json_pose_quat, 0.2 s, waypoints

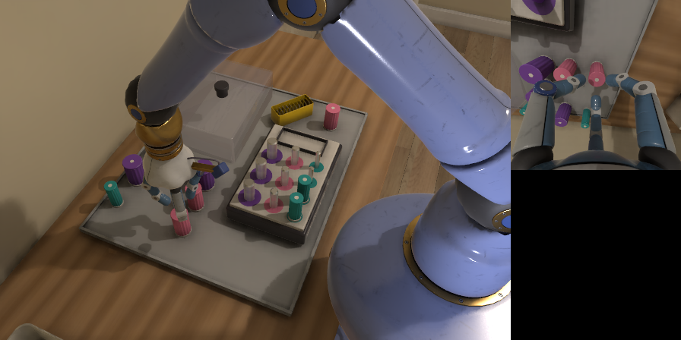R 519 96 112, -1 -1 -100, 20 98 -1, 35, tips 0 -26 147, 22 13 147, -22 13 146. Base. Camera 144 424 780, 34 -54 -77, -85 -52 -1
{"arm": {"position": [0.519, 0.096, 0.112], "rotation": [0.003, -0.099, -0.995, 0.004], "gripper": 0.035, "thumb": [0.000, -0.026, 0.147], "index": [0.022, 0.013, 0.147], "middle": [-0.022, 0.013, 0.146]}, "base": [0.000, 0.000, 0.000]}

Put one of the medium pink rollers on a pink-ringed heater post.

{"arm": {"position": [0.521, 0.097, 0.107], "rotation": [0.000, -0.099, -0.995, -0.001], "middle": [-0.021, 0.013, 0.146]}}
